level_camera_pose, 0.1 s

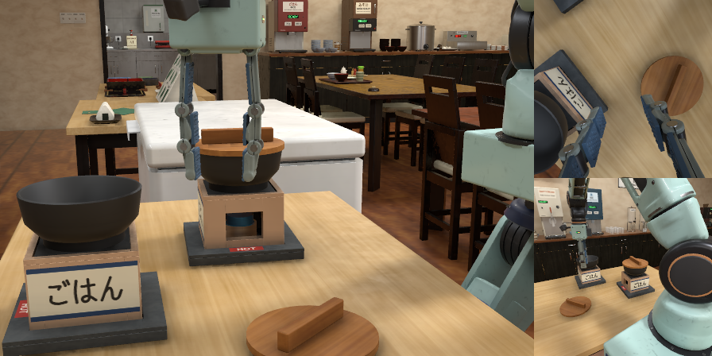R -52 139 706, -1 100 0, 99 1 -11, 50. Base. Camera 332, 0 22 98, 100 1 0
R487535426499600500599501489050 B500500500

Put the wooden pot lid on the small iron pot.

R492539423500600500597500476050
